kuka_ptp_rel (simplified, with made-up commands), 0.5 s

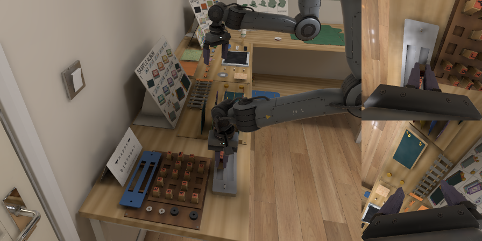R joints -15 4 -1 117 15 -102 32, 340 -272 210, 0 0 -100, 71 71 0, 94. L joints -24 10 -5 98 -24 -72 -56, 258 238 49, 0 0 -100, 100 4 0, 15. Torso joints 771. Base. Camera 238 953 735, 18 -79 -58, -98 -20 -2

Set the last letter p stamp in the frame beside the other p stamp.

L: PTP_REL {A1 0.82, A2 0.57, A3 -1.18, A4 -1.88, A5 0.99, A6 1.26, A7 0.12}
L: GRIP(0.0)
